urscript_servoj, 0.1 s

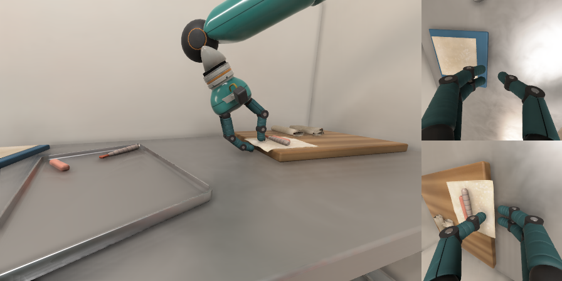R joints 132 55 -109 97 97 -96 -20, 514 -241 878, -5 -53 -85, 9 84 -53, 20, tips 0 -19 145, 12 18 147, -12 18 147. L joints 116 92 -79 113 97 -81 48, 507 308 935, 19 0 -98, -98 1 -19, 21, tips 0 20 145, 12 -19 146, -12 -18 147. Torso joints 381. Base. Head -18 12. Camera 184 -29 958, 93 -30 -21, -31 -95 0
servoj([2.3021, 0.9567, -1.9007, 1.6998, 1.6992, -1.6720, -0.3520]) # right
rq_move(215) # right
set_thumb([0.000, -0.019, 0.145]) # right
set_index([0.012, 0.018, 0.147]) # right
set_middle([-0.012, 0.018, 0.147]) # right
servoj([2.0161, 1.6066, -1.3783, 1.9792, 1.6904, -1.4146, 0.8307]) # left
rq_move(213) # left
set_thumb([0.000, 0.020, 0.145]) # left
set_index([0.012, -0.019, 0.146]) # left
set_middle([-0.012, -0.018, 0.147]) # left
set_torso([0.381])
set_base([0.000, 0.000, 0.0000])
set_head([-0.3126, 0.2092])

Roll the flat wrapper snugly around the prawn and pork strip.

servoj([2.2981, 0.9760, -1.9048, 1.7156, 1.6895, -1.6643, -0.3539]) # right
rq_move(214) # right
set_middle([-0.012, 0.017, 0.147]) # right
servoj([2.0173, 1.6069, -1.3775, 1.9793, 1.6910, -1.4156, 0.8309]) # left
rq_move(211) # left
set_middle([-0.012, -0.018, 0.146]) # left
